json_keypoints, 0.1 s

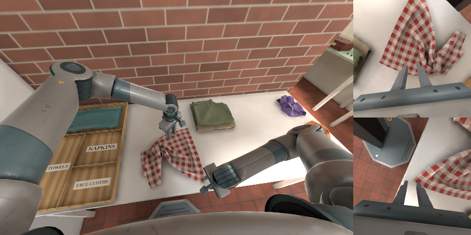R 270 -189 834, 13 5 -99, 95 28 14, 31. L 532 -25 917, -1 1 -100, -71 70 1, 31. Base. Head -7 51. Camera 132 -11 1574, 63 -7 -78, -11 -99 0
{"right": {"points": [254.0, -194.9, 952.9, 245.5, -196.5, 830.5, 293.5, -182.1, 837.5]}, "left": {"points": [533.1, -25.3, 1037.2, 514.2, -6.6, 917.4, 550.5, -42.6, 917.0]}, "base": [0.0, 0.0, 0.000], "head": [-0.114, 0.884]}

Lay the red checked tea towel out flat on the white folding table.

{"right": {"points": [255.9, -194.1, 956.4, 242.8, -192.5, 834.0, 296.8, -187.3, 840.5]}, "left": {"points": [549.6, -39.5, 1035.7, 532.9, -19.2, 915.9, 566.2, -58.2, 915.6]}, "base": [0.0, -0.1, 0.000]}
